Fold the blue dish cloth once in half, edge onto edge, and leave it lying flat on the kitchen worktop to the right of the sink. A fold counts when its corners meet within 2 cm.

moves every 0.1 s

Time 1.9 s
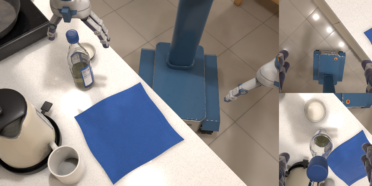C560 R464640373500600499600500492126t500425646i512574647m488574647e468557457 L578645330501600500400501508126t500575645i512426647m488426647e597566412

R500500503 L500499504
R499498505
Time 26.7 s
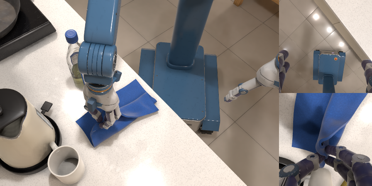C560 R478672329496599487590498457000t500492645i512507645m488505648e492575412 L578645330500600500400500508126t500575645i512426647m488426647e597566412

R484513510501488500500
R492509507501494500500
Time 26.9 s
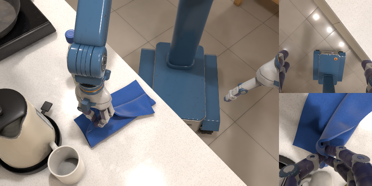C560 R474676331498599487594498466000t500492645i512507645m488505647e489576413 L578645330500600500400500508126t500575645i512426647m488426647e597566413

hold
R500499503500500501500
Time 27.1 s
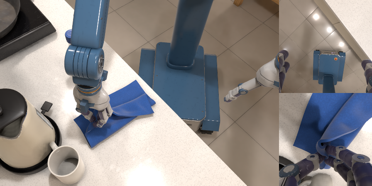C560 R473677331498599488595498468000t500492645i512507645m488505647e488577413 L578645330500600500400500508126t500575645i512426647m488426647e597566413

hold
R499499503
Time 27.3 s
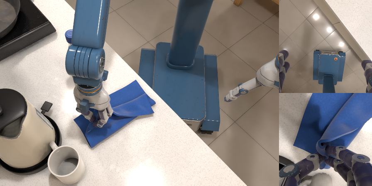C560 R474677331498599488595498468000t500492645i512507645m488505647e488576412 L578645330500600500400500508126t500575645i512426647m488426647e597566413

R496505504500499500500
R493511507500498500500
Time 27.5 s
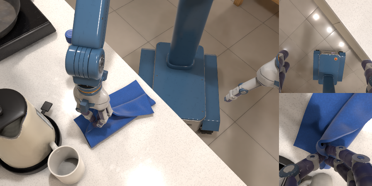C560 R473678332498599488595498469000t500492645i512507645m488505647e488577412 L578645330500600500400500508126t500575645i512426647m488426647e597566413

R493514508500498500500
R494514507
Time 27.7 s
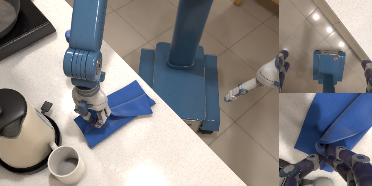C560 R472681333499599488596498471000t500492645i512507645m488505647e486578412 L578645330500600500400500508126t500575645i512426647m488426647e597566413

R496509505500499501500
hold
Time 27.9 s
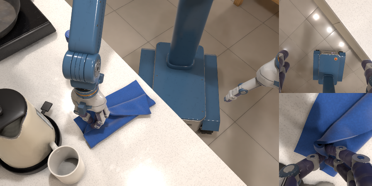C560 R471684333498599488596498471000t500492645i512507645m488505647e486579412 L578645330500600500400500508126t500575645i512426647m488426647e597566413

hold
hold
hold
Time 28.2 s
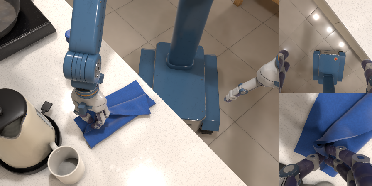C560 R471683333498599488596498472000t500492645i512507645m488505647e486579412 L578645330500600500400500508126t500575645i512426647m488426647e597566413

Ri500480490m500474485
Rt500519488i500489494m500484490
Rt500498497i500506499m500505497
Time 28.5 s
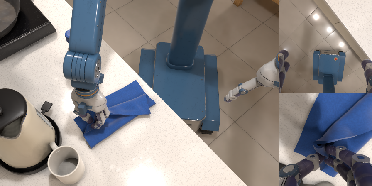C560 R471683333498599488596498472000t500491645i512507645m488505647e486579412 L578645330500600500400500508126t500575645i512426647m488426647e597566413

Rt500483500i500517501m500520499
Rt500480501i500520502m500522500
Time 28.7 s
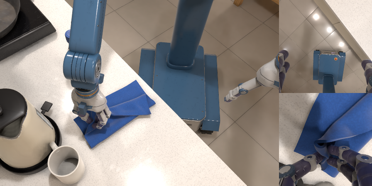C560 R471683333498599488596498472013t500484644i512515645m488514646e486579412 L578645330500600500400500508126t500575645i512426647m488426647e597566413

Rt500480502i500517502m500521501
Rt500492501i500508501m500509500
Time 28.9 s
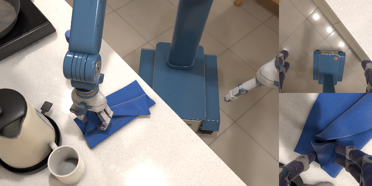C560 R471683333498599488596498472037t500472645i512526646m488526647e486579412 L578645330500600500400500508126t500575645i512426647m488426647e597566413

Rt500499500i500502500m500502500
R498499503t500501500i500499500
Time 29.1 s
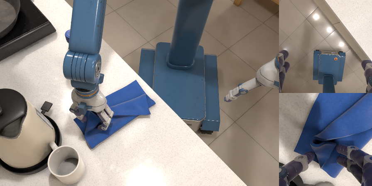C560 R471683333498599488596498472038t500472645i512527647m488527646e486579412 L578645330500600500400500508126t500575645i512426647m488426647e597566413

R494499504t500506498i500495499m500495499
R488499505t500511497i500491498m500491498
